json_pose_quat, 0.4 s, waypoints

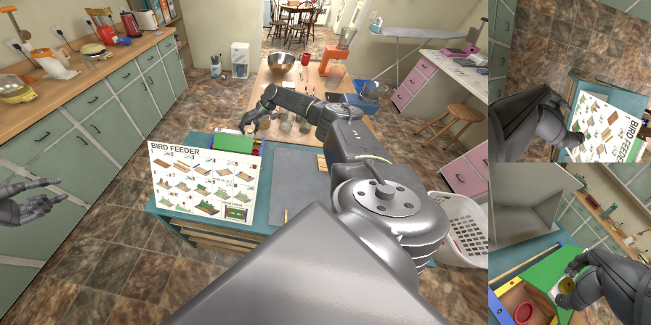R 583 -402 170, 0 0 -100, 55 84 0, 37, tips 13 14 104, 20 64 106, 6 64 106, -8 33 55, -18 33 50. L 505 202 355, 22 -89 -40, 2 -41 91, 25, tips 13 -13 105, 13 -66 106, 6 -37 62, -8 -34 56, -18 -33 50. Base. Head -35 52. Camera 116 -43 686, 50 -35 -79, -57 -82 0
{"right": {"position": [0.583, -0.402, 0.170], "rotation": [0.001, -0.287, -0.958, -0.002], "gripper": 0.037, "thumb": [0.013, 0.014, 0.104], "index": [0.020, 0.064, 0.106], "middle": [0.006, 0.064, 0.106], "ring": [-0.008, 0.033, 0.055], "little": [-0.018, 0.033, 0.050]}, "left": {"position": [0.505, 0.202, 0.355], "rotation": [0.541, 0.834, 0.067, 0.089], "gripper": 0.025, "thumb": [0.013, -0.013, 0.105], "index": [0.013, -0.066, 0.106], "middle": [0.006, -0.037, 0.062], "ring": [-0.008, -0.034, 0.056], "little": [-0.018, -0.033, 0.050]}, "base": [0.000, 0.000, 0.000], "head": [-0.611, 0.906]}

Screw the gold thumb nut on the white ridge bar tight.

{"right": {"rotation": [0.001, -0.287, -0.958, -0.001], "gripper": 0.028, "thumb": [0.013, 0.019, 0.104], "index": [0.020, 0.058, 0.106], "middle": [0.006, 0.058, 0.106], "little": [-0.017, 0.033, 0.051]}, "left": {"position": [0.504, 0.202, 0.355], "middle": [0.005, -0.037, 0.062], "ring": [-0.008, -0.034, 0.055]}, "head": [-0.608, 0.907]}
